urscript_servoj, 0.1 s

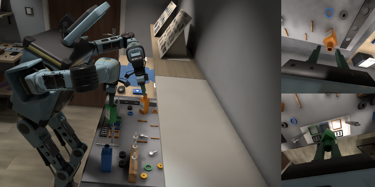R joints 136 22 -103 120 -74 76 83, 365 -51 199, 0 0 -100, 18 -98 0, 23. L joints 129 44 -105 115 81 -78 84, 503 195 176, 28 4 -96, -19 98 -1, 48. Torso joints 429. Base. Camera 692 -1065 831, -15 87 -47, 97 21 8
servoj([2.3726, 0.3921, -1.8010, 2.0994, -1.2991, 1.3333, 1.4507]) # right
rq_move(202) # right
servoj([2.2552, 0.7601, -1.8412, 2.0139, 1.4171, -1.3622, 1.4604]) # left
rq_move(144) # left
set_torso([0.429])
set_base([0.000, 0.000, 0.0000])

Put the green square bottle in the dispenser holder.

servoj([2.3879, 0.3047, -1.8068, 2.0374, -1.2828, 1.3040, 1.7122]) # right
rq_move(254) # right
servoj([2.2650, 0.7671, -1.8467, 2.0056, 1.4143, -1.3585, 1.4458]) # left
set_torso([0.427])
set_base([0.000, 0.000, 0.0001])
